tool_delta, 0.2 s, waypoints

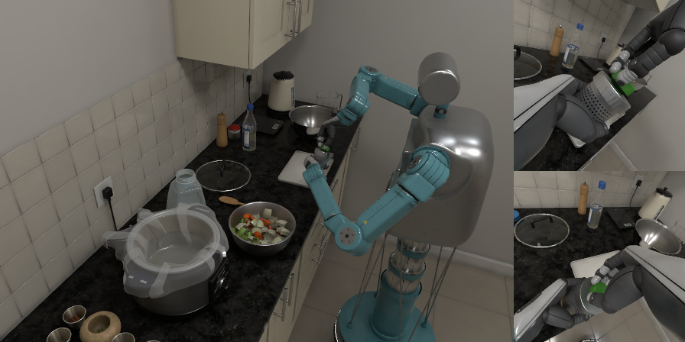R 287 810 1425, -27 91 -30, -31 21 93, 20, tips 14 31 123, 22 60 123, 5 72 125. L 299 891 1422, 69 41 60, 67 -5 -74, 22, tips 12 -34 122, 22 -76 124, 5 -66 124. Base. Camera 1947, 2 55 84, 100 -3 0

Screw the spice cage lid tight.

R498498500500499554480t506533485i498482493m500475490 L501498499500500500485t509469487i499517498m500511497 B500500500
